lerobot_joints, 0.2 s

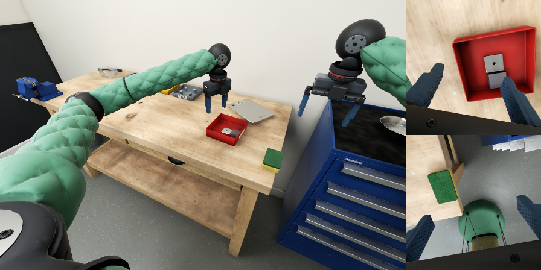R joints 78 31 -60 108 87 -116 73, 720 -69 243, 0 0 -100, 0 -100 0, 110. L joints 73 51 -63 104 83 -106 112, 777 305 149, -1 0 -100, 89 -46 0, 76. Torso joints 655. Camera 141 42 546, 69 36 -63, 46 -89 0
{"right_j1.pos": 78.2, "right_j2.pos": 31.0, "right_j3.pos": -60.1, "right_j4.pos": 107.9, "right_j5.pos": 86.6, "right_j6.pos": -115.5, "right_j7.pos": 73.4, "right_grip.pos": 100, "left_j1.pos": 73.0, "left_j2.pos": 51.2, "left_j3.pos": -62.8, "left_j4.pos": 104.0, "left_j5.pos": 82.6, "left_j6.pos": -105.7, "left_j7.pos": 112.0, "left_grip.pos": 69, "t1.pos": 655.0}

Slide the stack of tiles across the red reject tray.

{"right_j1.pos": 78.2, "right_j2.pos": 30.9, "right_j3.pos": -60.1, "right_j4.pos": 107.9, "right_j5.pos": 86.6, "right_j6.pos": -115.5, "right_j7.pos": 73.4, "right_grip.pos": 100, "left_j1.pos": 72.8, "left_j2.pos": 47.5, "left_j3.pos": -64.4, "left_j4.pos": 101.9, "left_j5.pos": 80.4, "left_j6.pos": -104.3, "left_j7.pos": 122.8, "left_grip.pos": 69, "t1.pos": 655.2}
